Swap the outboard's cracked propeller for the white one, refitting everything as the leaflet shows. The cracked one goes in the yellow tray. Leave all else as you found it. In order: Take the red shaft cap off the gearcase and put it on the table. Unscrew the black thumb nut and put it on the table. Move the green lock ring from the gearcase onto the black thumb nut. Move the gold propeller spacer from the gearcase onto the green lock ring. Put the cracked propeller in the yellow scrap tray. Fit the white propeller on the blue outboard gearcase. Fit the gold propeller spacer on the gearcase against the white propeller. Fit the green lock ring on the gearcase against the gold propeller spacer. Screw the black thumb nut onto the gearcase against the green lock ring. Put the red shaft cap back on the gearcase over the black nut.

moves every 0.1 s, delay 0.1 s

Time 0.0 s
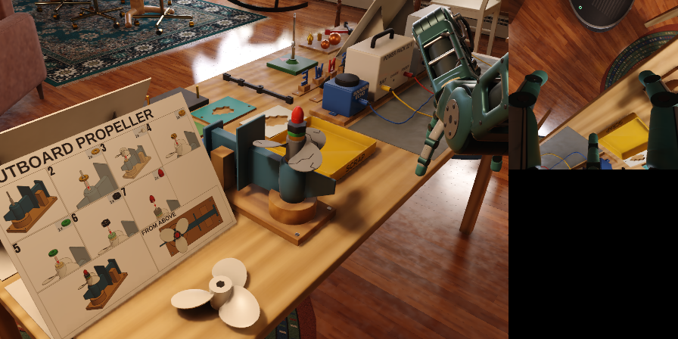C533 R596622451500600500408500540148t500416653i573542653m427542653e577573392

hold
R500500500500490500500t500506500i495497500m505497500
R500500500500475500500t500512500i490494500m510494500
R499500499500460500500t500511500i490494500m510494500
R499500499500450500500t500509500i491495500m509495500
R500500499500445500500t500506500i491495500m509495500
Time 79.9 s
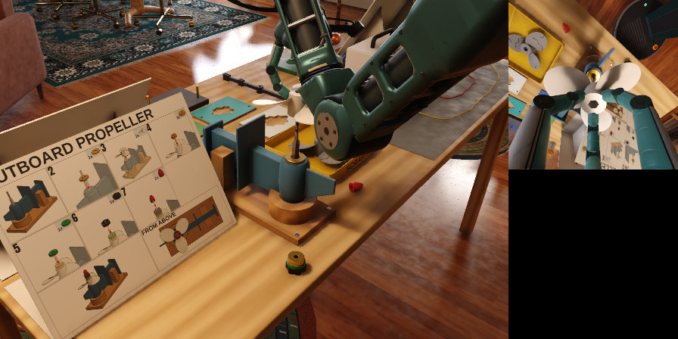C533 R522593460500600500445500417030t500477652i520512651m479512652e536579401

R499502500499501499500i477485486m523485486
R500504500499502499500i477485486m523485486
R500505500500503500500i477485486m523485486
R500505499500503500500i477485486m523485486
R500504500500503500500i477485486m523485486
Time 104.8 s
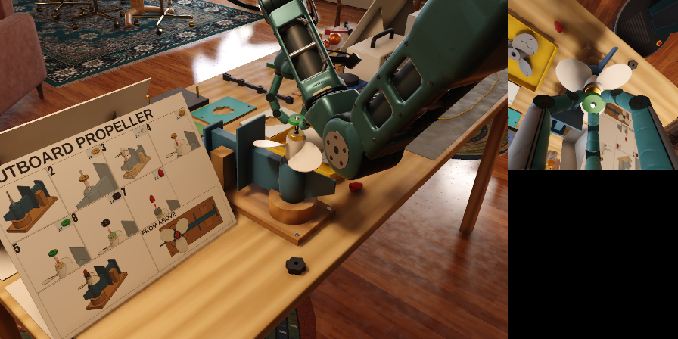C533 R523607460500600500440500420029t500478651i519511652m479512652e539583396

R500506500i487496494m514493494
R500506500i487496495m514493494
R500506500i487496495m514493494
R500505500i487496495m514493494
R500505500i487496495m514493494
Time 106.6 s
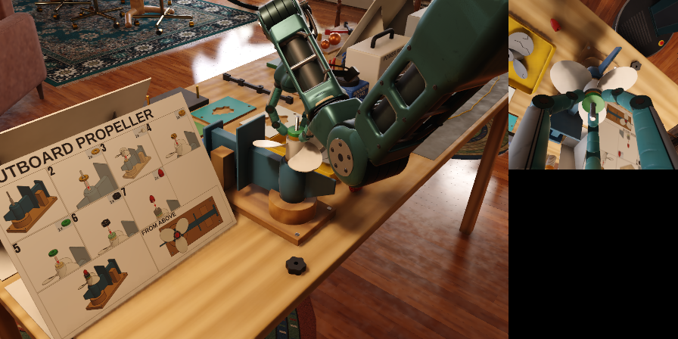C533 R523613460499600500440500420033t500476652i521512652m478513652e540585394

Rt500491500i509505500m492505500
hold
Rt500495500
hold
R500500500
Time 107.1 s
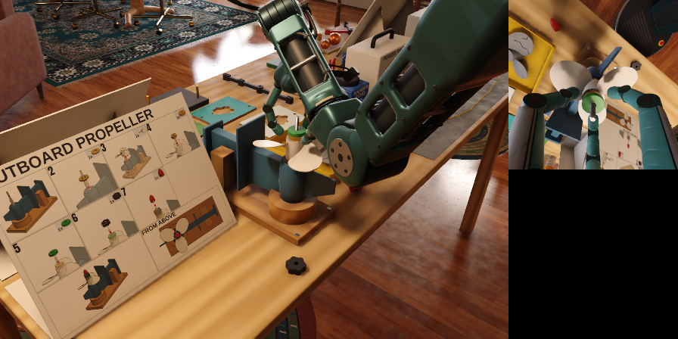C533 R523614460500600500440500420052t500466652i530517652m470517652e540585394

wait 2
R500499500
R500494500
R500487500
R500477500
R500471499
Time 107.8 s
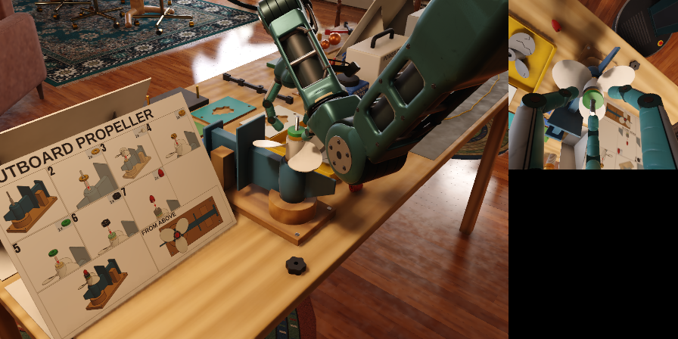C533 R523610460499600500440500420053t500465652i530517652m469518652e540584394

R502475495
R504485489
R507497477
R511508464499499500500
R513516455
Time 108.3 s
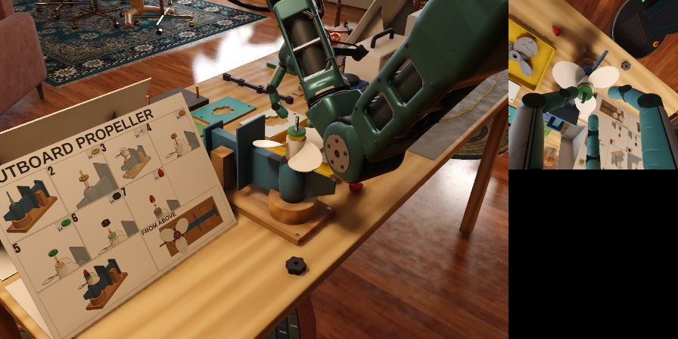C533 R525602453499600500440500420053t500465652i530517652m469518652e539584395

R513521451
R508527451500502499500
R504532454500504499500
R498538464499505500500
R492544474499505500500
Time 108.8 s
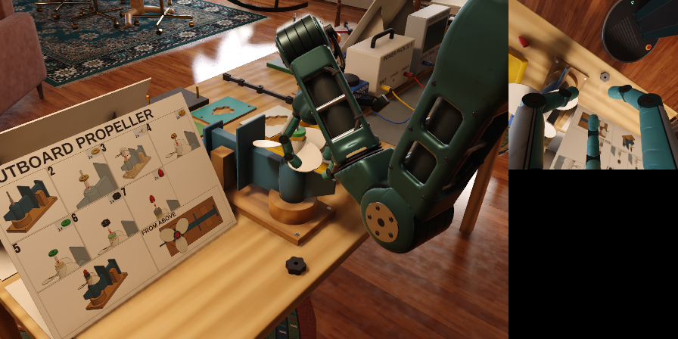C533 R529615428500600501438501421053t500465652i530518652m469518652e550594372

R488549483499505500500
R486553489500504500500
R487553493500503501500
R488551495500503501500
R492544497
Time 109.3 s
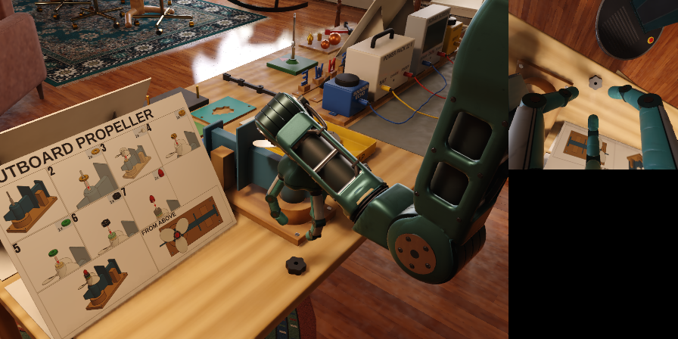C533 R523642421500600500433500426053t500465652i530518652m469518652e556596361

R496536498500501500500
R498526499
R499517500
R500509500
hold
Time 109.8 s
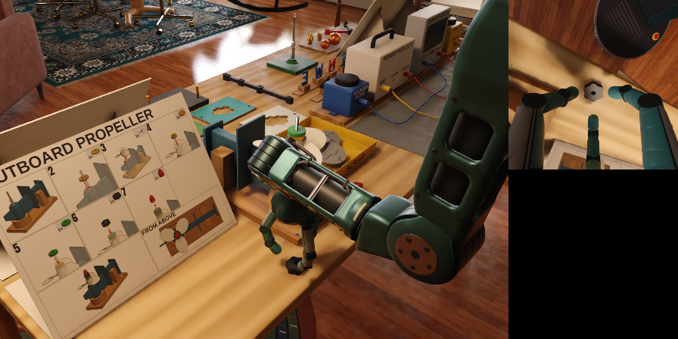C533 R521657420500600500431500427053t500465652i530518652m469518652e556596361

hold
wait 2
R501504500
R501509500
R501513500
R500513500t500501500i498499500m502499500
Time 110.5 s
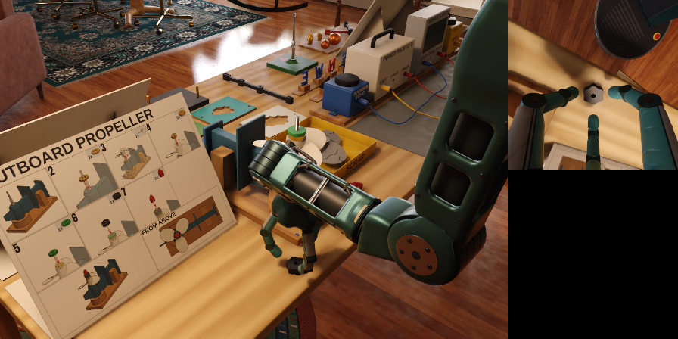C533 R522659420500600500431500427053t500465652i530518652m469518652e556596361

R500511500t500507500i494496500m507496500
R500508499t500510500i490494500m510494500
Rt500510500i490494500m510494500
R500501500t500510501i490494500m510494500
Rt500502500i497498499m504498499
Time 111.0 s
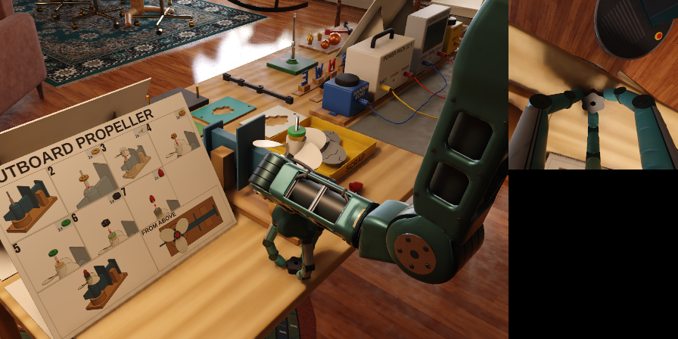C533 R522664420500600500431500427035t500474652i522513652m478513652e556596361

Rt500506497i492495495m509495495
Rt500510494i485492491m515491491
Rt500511494
R500499500i486492493
R500495500t500510496
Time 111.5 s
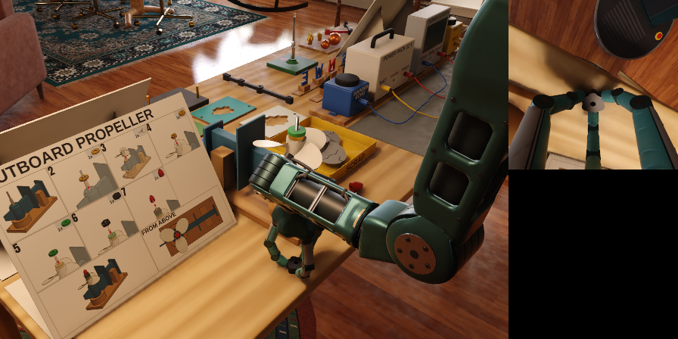C533 R522664420500600500431500427029t500477651i520511651m480511652e556596361

R501491499
R501484500
R500478500
R500471500
R502466499
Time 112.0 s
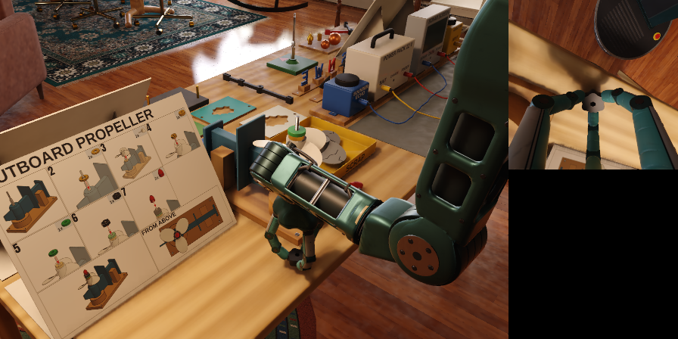C533 R522658420500600500431500427029t500477651i520511651m480511652e556596361

R503460500500499500500
R502454501500498500500
R502449503500496500500
R502447507500493500500
R501447512500490499500
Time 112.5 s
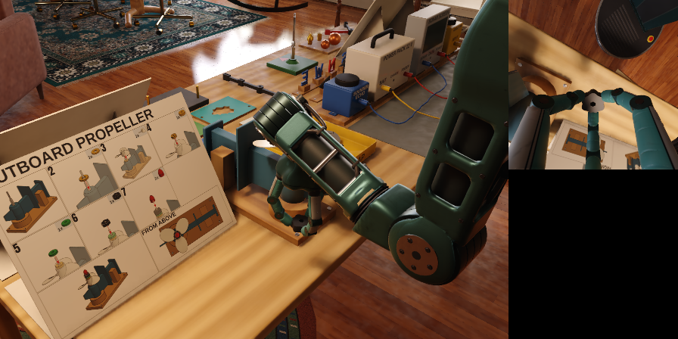C533 R523636420499600501434500425029t500477651i520511651m480511652e556596361

R501449518500487499500
R500453524499484500500
R500458530499482500500
R500464534500482499500
R500470535500481499500
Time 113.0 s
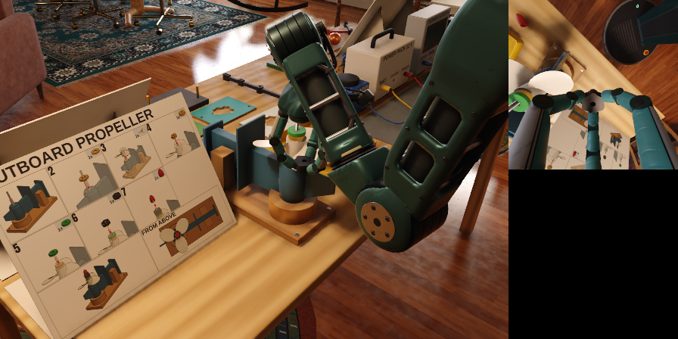C533 R523610431499600500454500411029t500477651i520511651m480511652e547593374

R499478535500481500500
R499484535501481500500
R499491534501482500500
R499497531501483501500
R500502526500485501500t500511496i487492494
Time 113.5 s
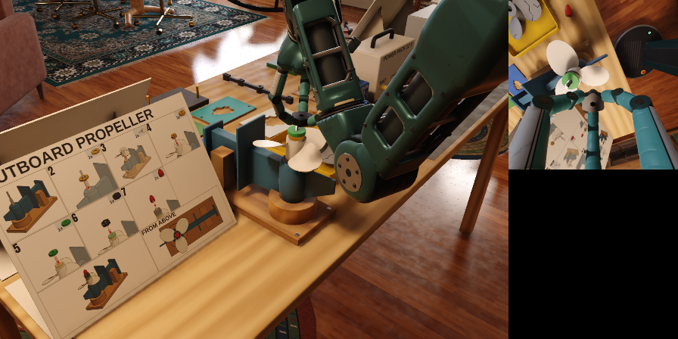C533 R523599449501600500487500401029t500477651i520511651m480511652e543587390

R500505522501488500500
R500505516501492500500
R500504510501494500500
R500502505
hold
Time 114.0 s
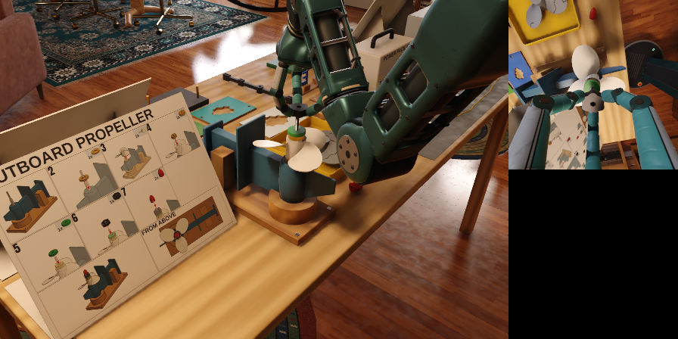C533 R523601460500600500507500400029t500477651i520511651m480511652e544585395

hold
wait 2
R499501499
R499502499500500501500
R499502499
R500502500
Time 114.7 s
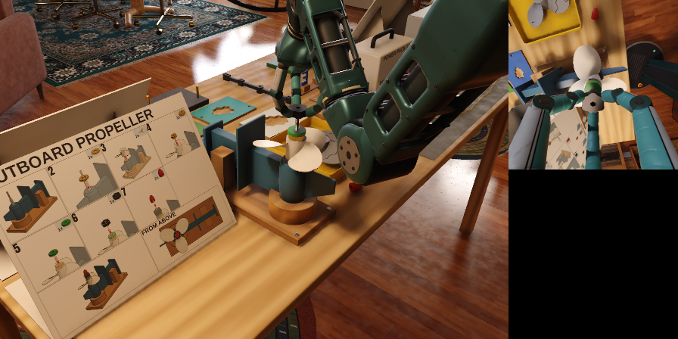C533 R522602460500600500508500400029t500477651i520511651m480511652e544585395

R500503500
R500503500
R500503500t500511495i488491494m513491493
R500503500
R500504499i488491494m513491493
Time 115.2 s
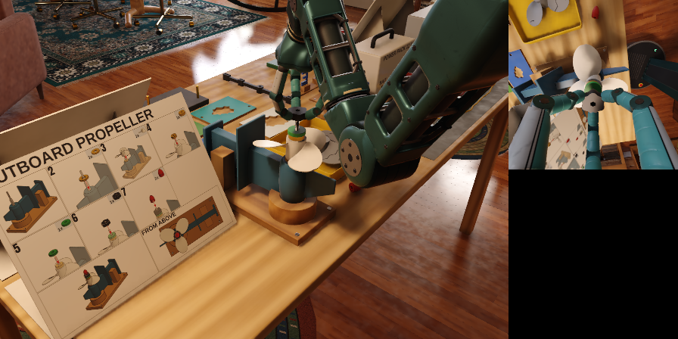C533 R522603460499600501508501400029t500477651i520511651m480511652e544586394

R500505499i488491494m513491493
R500506499i488491494m513491493
R500506499i488491494m513491493
R500506499i488491494m513491493
R500506499i488491494m513491493
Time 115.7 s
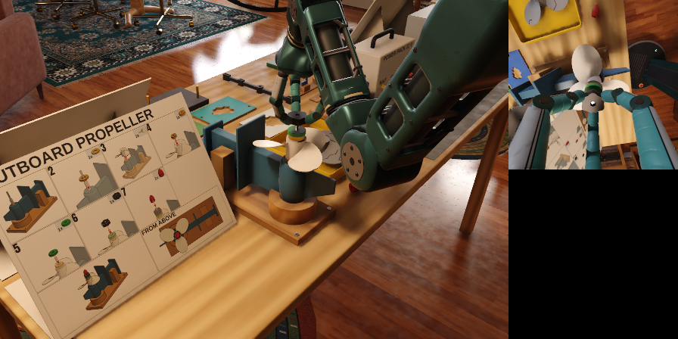C533 R522606460499600501508501400029t500477651i520511651m480511652e545587393

R500506499i488491494m513491493
R500506499i488491494m513491493
R500506499i488491494m513491493
Ri488491494m513491493
Ri488491494
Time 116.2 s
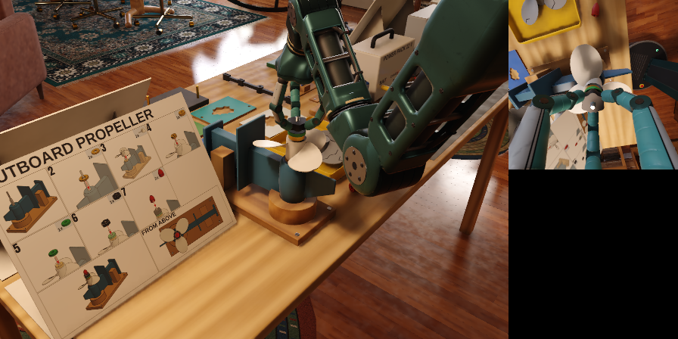C533 R522609460499600501507501400029t500477651i520511651m480511651e546587391

R500500499i488491494
Ri488491494
Ri488491494
Ri488491494m513491493
Ri488491494
Ri488491494m513491493
Ri488491494m513491493
R500501499i488491494m513491493
R500501499499509500500i488491494m513491493
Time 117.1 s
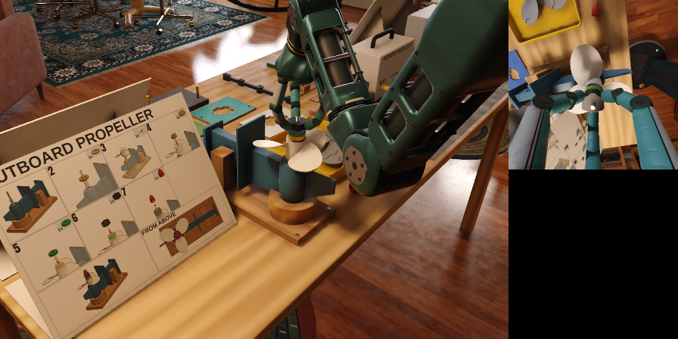C533 R522608460499600501508501400029t500477651i520511651m480511651e546587391

R500501499499525500500i488491494m513491493
R499501499499537500500i489491494m513491493
R499501499500542500500i489491494m513491493
R499501498500533499500t500506498i494495498m507495498
Rt500499500i499500500m500500501
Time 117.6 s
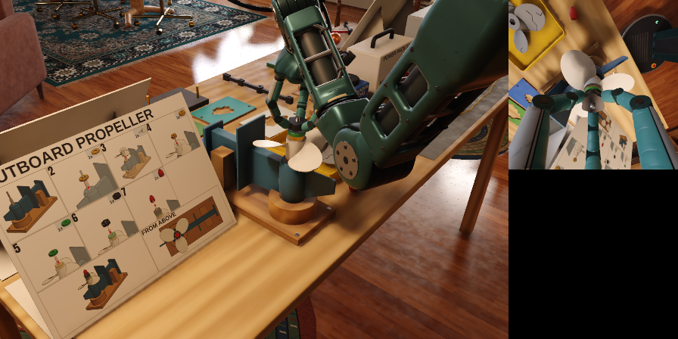C533 R522609460499600500463500407029t500477651i520511651m480511651e542585393

R498501496499502500500i501500500m499500500
R497502493500497500500t500499500i501501500m499501500
R495502491500497500500t500499500i502501500m498501500
R494501488499497500500t500500499i503502500m497502500
R493502486499496500500t500495499i509505500m491505500
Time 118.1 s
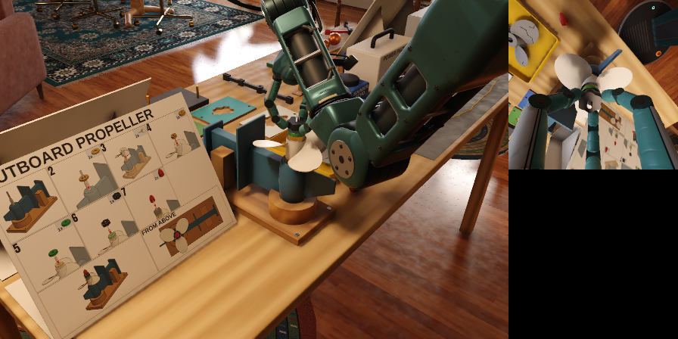C533 R522609458500600501453501412036t500470653i521512652m479512652e540585393

R492503484499496500500t500491499i513508501m487508500
R491503483499496500500t500488498i517510501m484509500
R492503482498496500500t500486498i517510501m483510500
R497503482t500485498i517510500m483510500
R505502482t500485498i517510500m483510500
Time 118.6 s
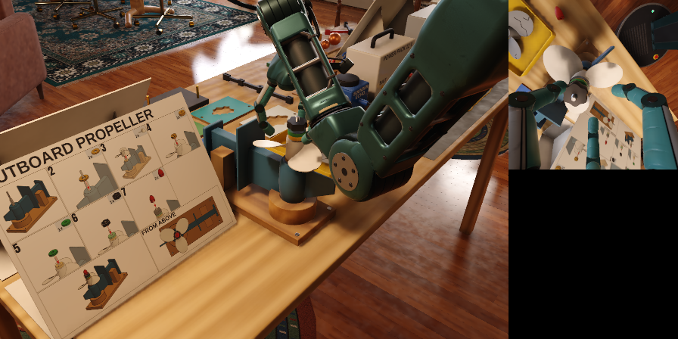C533 R519608452500600501459501409080t500443652i538522653m462522652e541587388

R509502479
R508500475t500497501
R498499475t500503502
R485499480t500506502
R476500492t500508502
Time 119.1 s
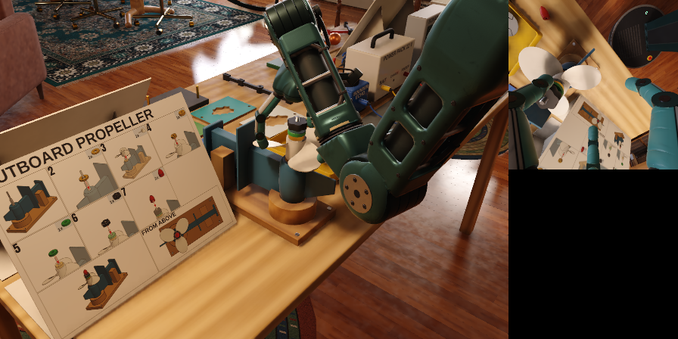C533 R521609441500600500460500408116t500427651i555532653m446531652e544591381

R473500507t500508501
R476500519t500507501
R485501525
R497501525
R508500522t500496500
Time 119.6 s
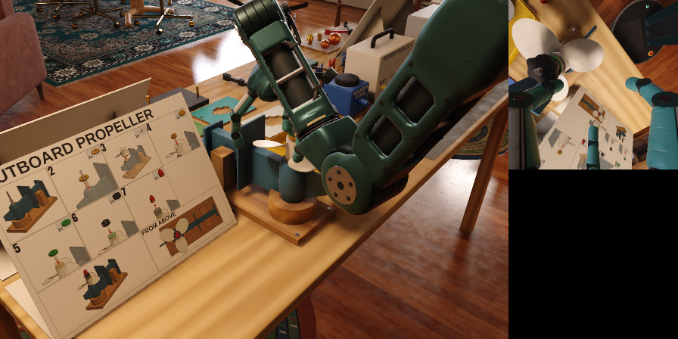C533 R510609443500600500460500409107t500442653i555532653m445532652e538588385

R517500515t500494500
R523500508t500492500
R527500499t500492500
R528500489t500496500
R521499480t500502500
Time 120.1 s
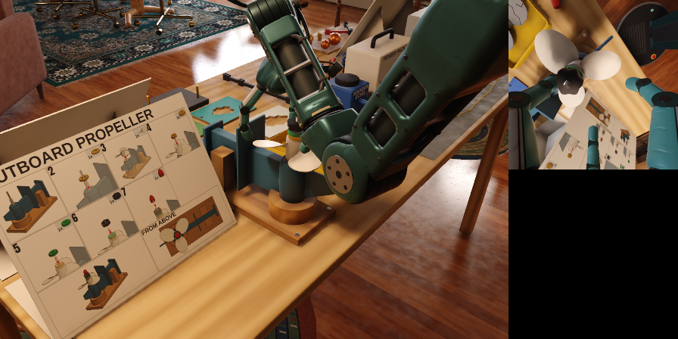C533 R516609450500600500461500408113t500432652i555532653m445532652e540588387

R511499474t500505500
R496500474t500506500
R482501481t500505500
R476501493t500502500
R477500507500500500500
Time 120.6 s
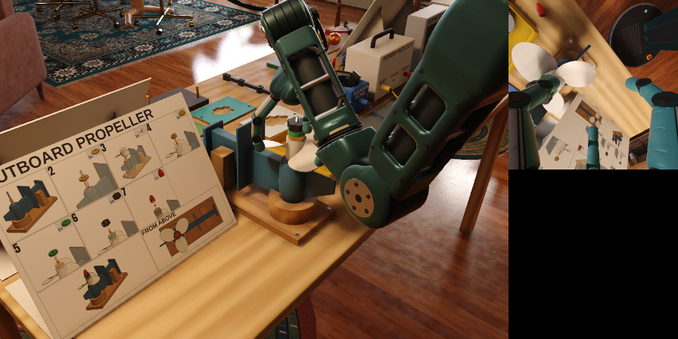C533 R519609439500600500460500408111t500436652i555532653m445532652e543591380

R482500517
R488499523
R494500520
Rt500493500
R501500505t500492500
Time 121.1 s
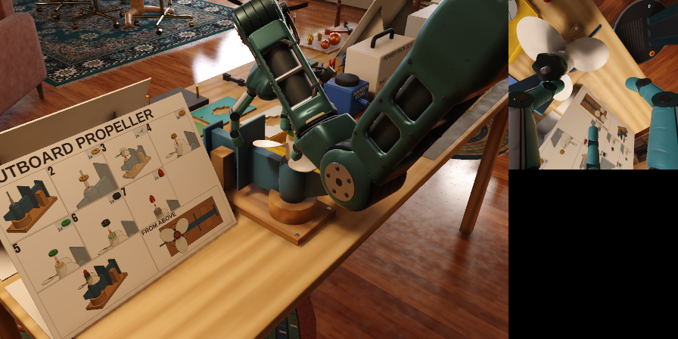C533 R510609445500600500460500408107t500442652i555532653m445532652e537587386

Rt500493500
Rt500494499
Rt500494499
R506500505
R513500511
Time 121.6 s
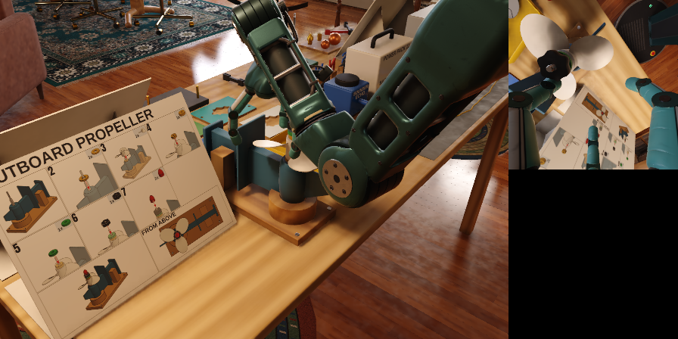C533 R509609446500600500461500408110t500437653i555532653m445532652e537587386

R519500513
R523500507
R525500498
R524499490t500501500
R517499482t500504501
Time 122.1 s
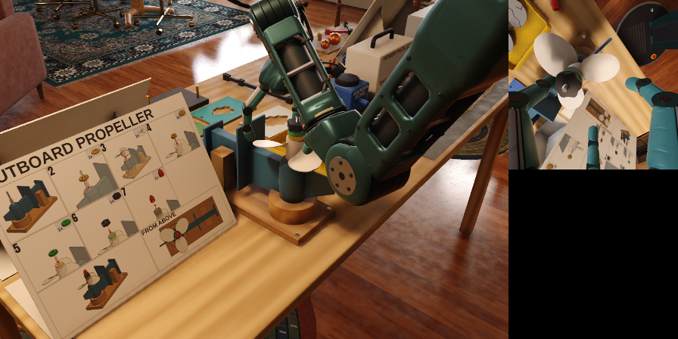C533 R517610450499600500461500408114t500430652i555532653m445532652e541588387

R510500475t500506501
R497501474t500507501
R483501480t500508501
R475500492t500504500
R475500507t500501500
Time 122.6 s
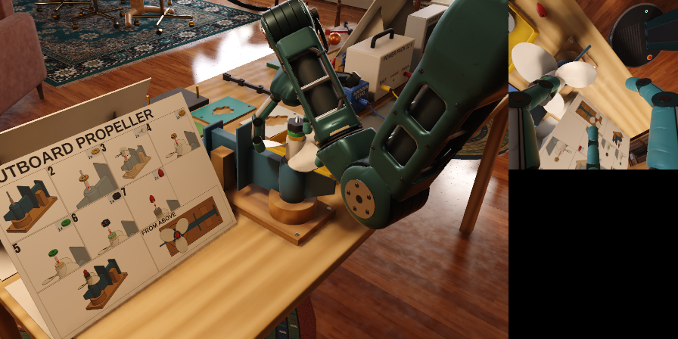C533 R519610439500600501460500408111t500436653i555532653m445532652e544591380

R481500517
R488500522t500499500
R498500523t500496500
R509500522t500494500
R517500516t500493499
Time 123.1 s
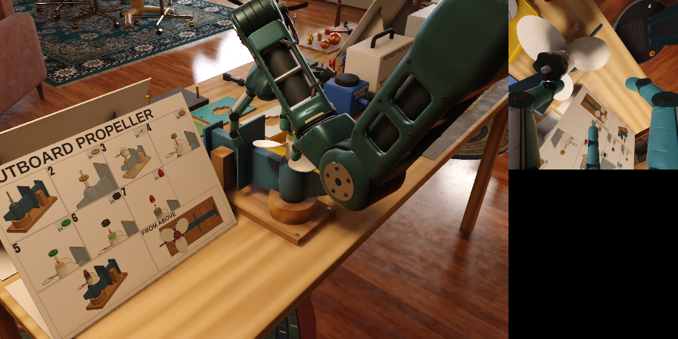C533 R510610446500600500460500408107t500442653i555532653m445532652e537587386

R523500507t500492499
R526500497t500493499
R527500489
R519499481t500502500
R510500474t500505501
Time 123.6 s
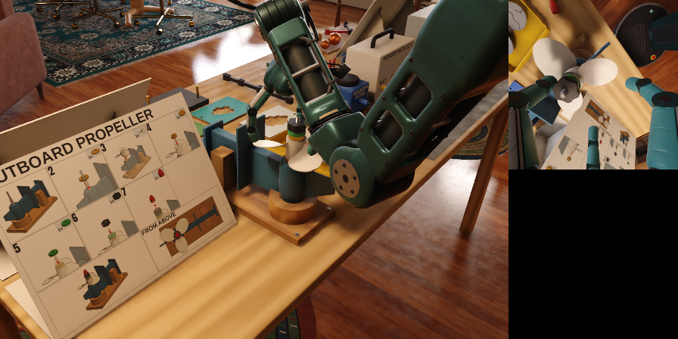C533 R519610449499600500461500408114t500430652i555532653m445532652e542589386

R497501474t500506501
R483501479t500507501
R476500491t500503500
R476499507
R481499517
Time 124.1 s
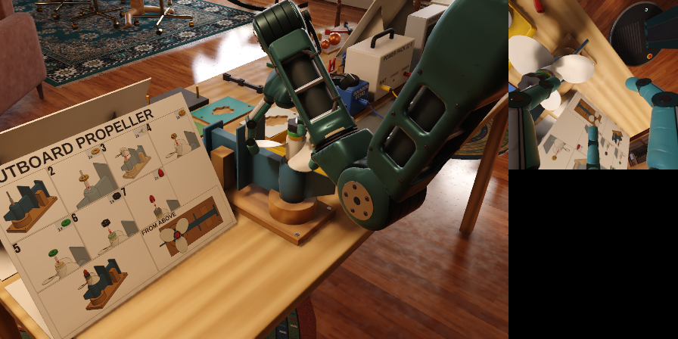C533 R516610438500600501460501408110t500436652i555532653m445532652e542591380

R488500522
R497500523t500496500
R508500522t500494500
R517500516t500492500
R523500508
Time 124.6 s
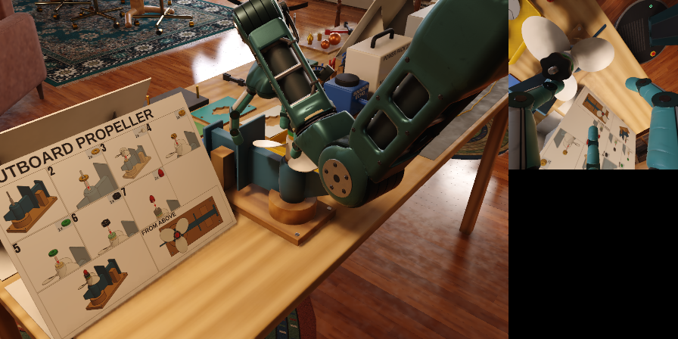C533 R510610448500600500460500408107t500441653i555532653m445532652e538587387

R527501498t500493499
R527501489
R519500480
R510500474t500504501
R497500474t500506501
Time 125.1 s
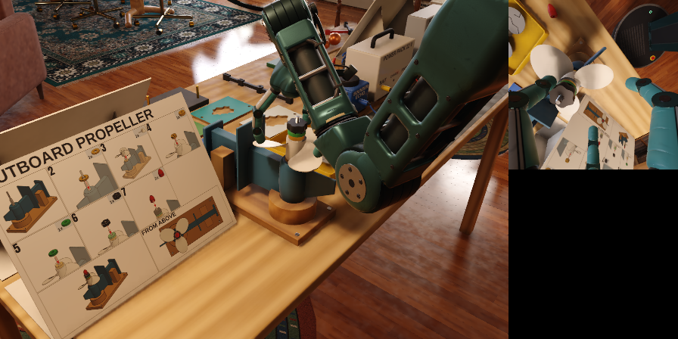C533 R521610447499600500460500408115t500430651i555532653m445532652e543590384

R483500480t500507501
R476501492
R476500507
R481500513
R490500509
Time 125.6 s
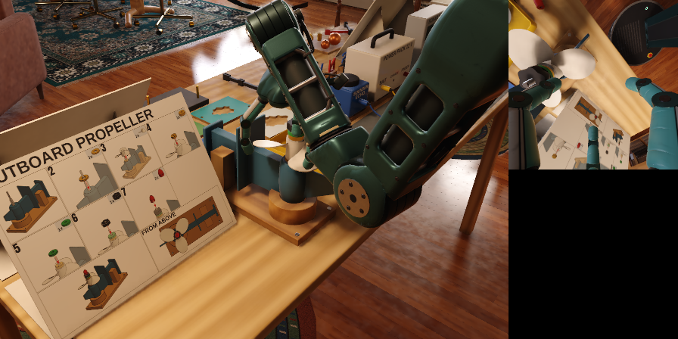C533 R514610439500600501460500408109t500438653i555532653m445532652e541590381

hold
Rt500497500
hold
hold
R501500502t500497499
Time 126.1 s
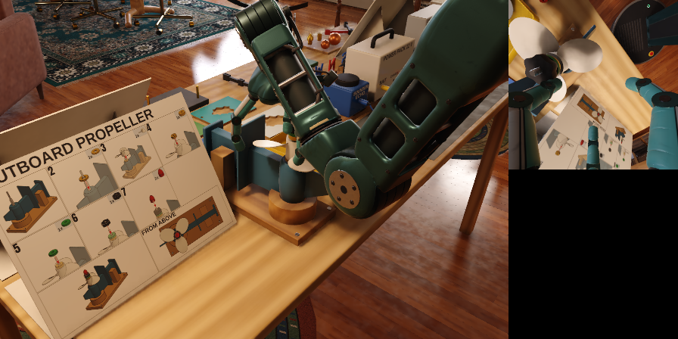C533 R511610441500600500460500408109t500438653i555532653m445532652e539589383

R500500503
R499500505
R498500507t500495500
R497500507
R498500507t500493500
